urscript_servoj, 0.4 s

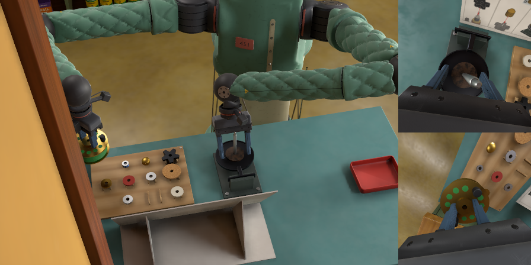R joints 104 68 -86 106 -80 105 -110, 699 -458 145, 0 0 -100, 50 86 0, 37. L joints 115 24 -104 125 82 -88 -61, 624 -25 63, 44 15 -88, 32 -95 0, 72. Torso joints 455. Camera 1808 104 1514, -65 -13 -75, -16 99 -4
servoj([1.8222, 1.1938, -1.5021, 1.8571, -1.3971, 1.8313, -1.9247]) # right
rq_move(170) # right
servoj([2.0053, 0.4239, -1.8111, 2.1810, 1.4253, -1.5312, -1.0728]) # left
rq_move(88) # left
set_torso([0.455])

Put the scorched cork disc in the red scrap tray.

rq_move(193) # right
servoj([2.0048, 0.4249, -1.8117, 2.1844, 1.4191, -1.5294, -1.0679]) # left
rq_move(92) # left
